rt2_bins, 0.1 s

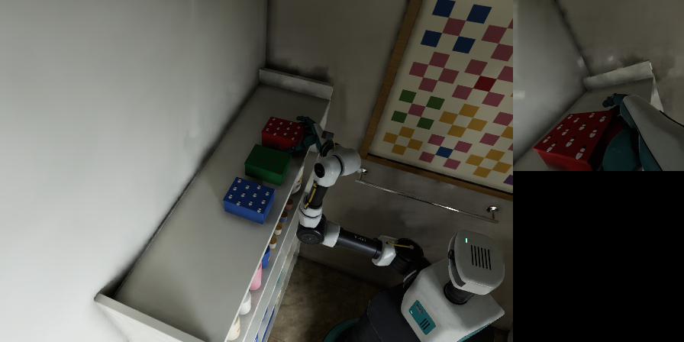R 280 -605 1460, 63 -65 -43, -64 -75 17, 96, tips 8 -11 122, 21 118 117, 3 94 125, -14 89 122, -28 93 108. Camera 738 143 2274, -26 -60 -75, -92 39 1

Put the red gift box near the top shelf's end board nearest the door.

0 129 128 140 128 128 128 26 128 128 128 128 128 128 128 128 128 128 128 128 128 128 128
